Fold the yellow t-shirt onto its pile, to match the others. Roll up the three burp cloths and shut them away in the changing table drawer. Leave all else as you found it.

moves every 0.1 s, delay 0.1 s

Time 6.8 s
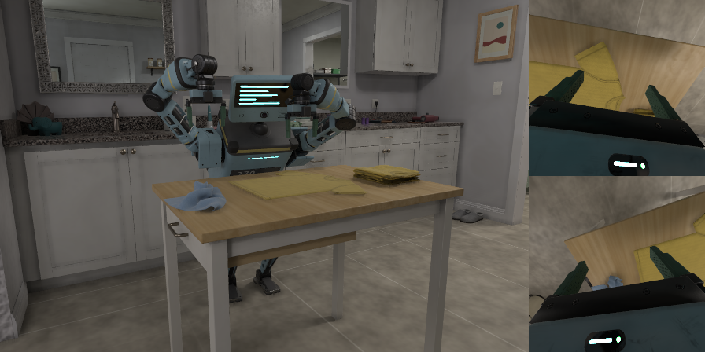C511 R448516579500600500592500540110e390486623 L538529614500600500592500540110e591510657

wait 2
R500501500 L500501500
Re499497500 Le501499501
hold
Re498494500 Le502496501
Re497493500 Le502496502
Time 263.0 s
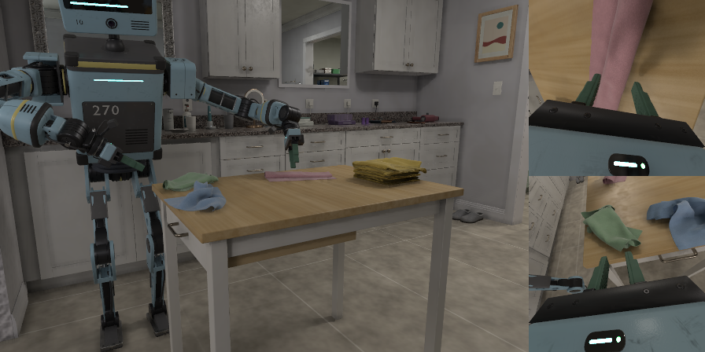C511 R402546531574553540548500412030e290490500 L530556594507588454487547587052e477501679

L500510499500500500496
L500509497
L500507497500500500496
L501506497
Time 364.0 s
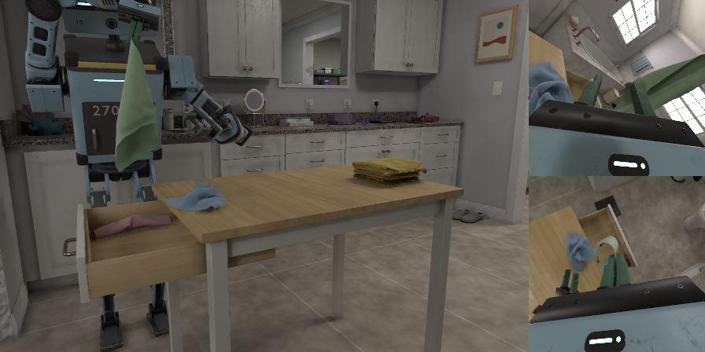C511 R410456507489587451406475477002e339418532 L447511521482494402425436518051e471526650

L493502501490503488500
L493503502491503489497
L493502502491503490500
L493502502491503490500
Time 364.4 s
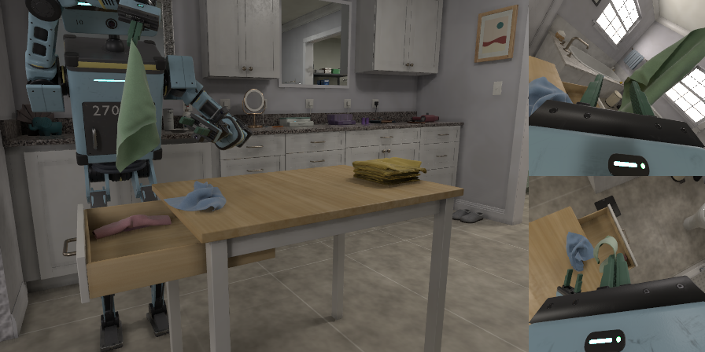C511 R410456507489587451406475477002e339417532 L443512522475484404416454529048e470528650

L493502503491503490500
L493502503492503491500
L493502503492503491504
L494502502492503492500
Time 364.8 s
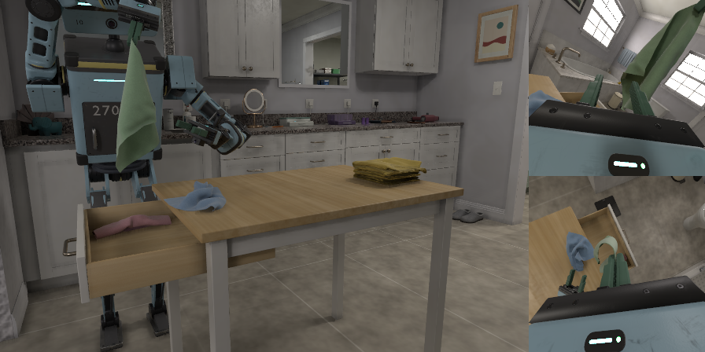C511 R410456507489587451406475477002e339417532 L440513523468476408412471538052e469529650

L494502502492503492497e501499497
L494502503493503492500
L494502504493503493500
L494502504493503493500
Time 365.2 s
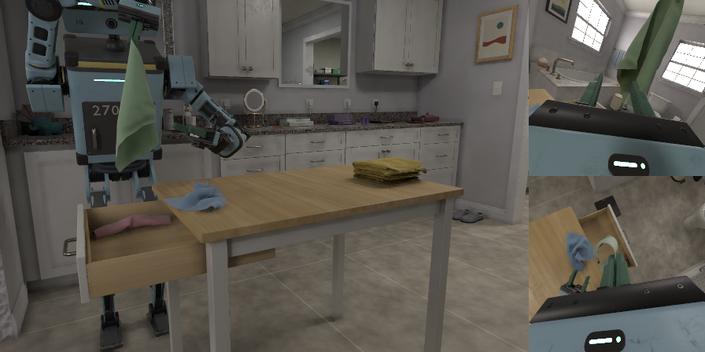C511 R410456507489587451406475477002e339417532 L437514524460470413412487545049e469529648

L493502503493503493500
L494502502494503494500
L496501502496502497500
hold
